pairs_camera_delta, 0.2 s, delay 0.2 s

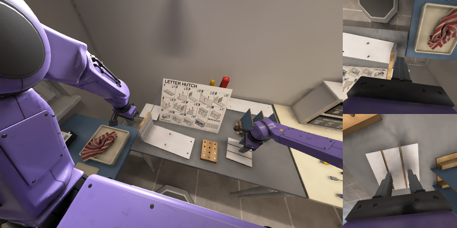R 414 193 669, 0 62 79, 38 -73 57, 42. L -204 46 585, 0 61 79, -94 -28 21, 0. Base. Head 14 52. Camera 698, 0 -62 -79

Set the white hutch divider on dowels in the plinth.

R: position x=+2 y=+9 z=+14 rotation rx=+0.0 ry=+0.0 rz=+0.1 | L: position x=+0 y=+0 z=+0 | base forward=+0 left=+0 turn_left=+0.0
